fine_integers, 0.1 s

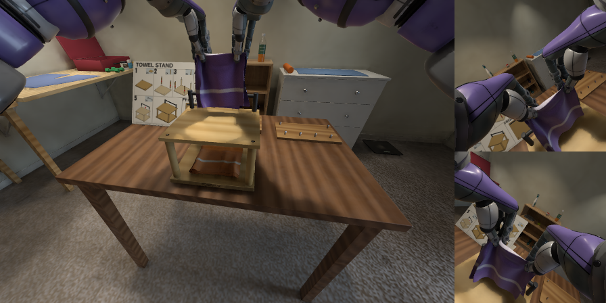R 719 -22 326, 23 15 -96, 97 4 24, 0, tips 12 37 125, 17 51 126, 4 52 126, -12 47 122. L 734 64 324, 18 -21 -96, -91 34 -24, 0, tips 16 -39 126, 26 -51 126, 4 -51 126, -12 -47 122. Base. Head 0 35. Camera 230 0 364, 82 0 -57, 0 -100 0
71857,-2166,32580,20851,22180,4196,0,1217,3740,12511,1693,5108,12553,429,5180,12550,-1234,4731,12199,73396,6376,32386,-17377,25491,-4354,0,1641,-3922,12553,2599,-5114,12600,426,-5103,12611,-1233,-4685,12198,0,0,0,-3,6113

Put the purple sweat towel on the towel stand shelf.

73209,-2363,31394,20526,22086,4530,54,1715,6090,11636,1919,3659,11993,469,4541,12227,-1234,4724,12200,74654,6164,31200,-17276,25188,-4729,0,1752,-6417,11563,1983,-3667,12003,471,-4373,12243,-1233,-4679,12199,-7,13,-2,16,6123
